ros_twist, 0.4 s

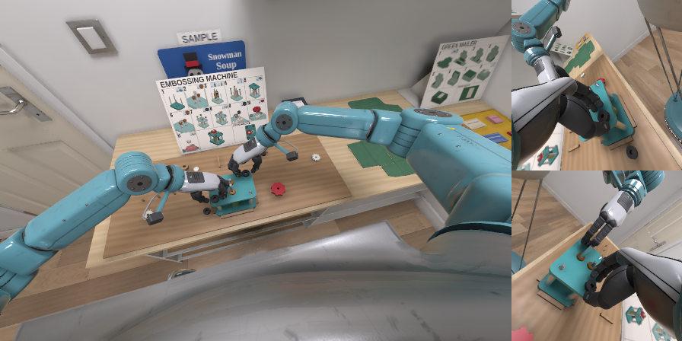R 412 -60 143, 0 4 -100, 3 100 4, 32, tips 16 24 124, 23 70 126, 6 71 125. L 345 55 144, 1 -5 -100, -16 99 -5, 31, tips 15 -24 124, 24 -70 126, 6 -70 125. Base. Camera 112 -17 624, 52 -13 -85, -24 -97 0

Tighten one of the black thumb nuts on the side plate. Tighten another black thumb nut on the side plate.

right_twist: {linear: {x: 0.000, y: 0.000, z: -0.003}, angular: {x: 0.00, y: -0.01, z: 1.98}}
right_gripper: {position: 0.031}
right_thumb: {thumb_x: 0.000, thumb_y: 0.000, thumb_z: 0.000}
right_index: {index_x: 0.000, index_y: 0.000, index_z: 0.000}
right_middle: {middle_x: 0.000, middle_y: 0.000, middle_z: 0.000}
left_twist: {linear: {x: 0.001, y: -0.002, z: -0.004}, angular: {x: 0.00, y: -0.02, z: 1.96}}
left_gripper: {position: 0.031}
left_thumb: {thumb_x: 0.000, thumb_y: 0.000, thumb_z: 0.000}
left_index: {index_x: 0.000, index_y: 0.000, index_z: 0.000}
left_middle: {middle_x: 0.000, middle_y: 0.000, middle_z: 0.000}
cmd_vel: {linear: {x: 0.000, y: 0.000}, angular: {z: 0.000}}
